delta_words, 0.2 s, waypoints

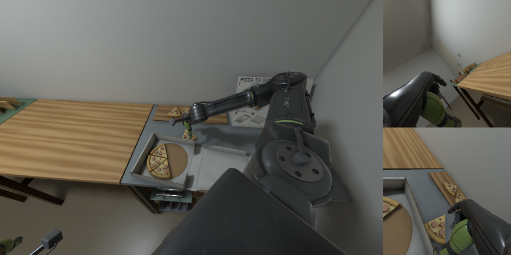R -24 530 479, 0 100 0, -36 0 93, 57, tips 15 -3 124, 15 96 125, 6 44 74, -10 40 66, -22 39 60. L -505 441 37, -61 71 36, 61 71 -36, 57, tips 15 2 125, 15 -96 126, 6 -44 74, -10 -40 66, -21 -39 60. Base. Head -44 47. Camera 1443, 0 73 68, 100 0 0

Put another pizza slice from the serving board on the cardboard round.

R right 2 down 6 away 8 ccw 16 close 1t500500500i500500500m500500500r500500500l501500500 L right 0 tipaway 0 close 1t500500500i500500500m500500500r500501500l500500499 B500500500 E504500
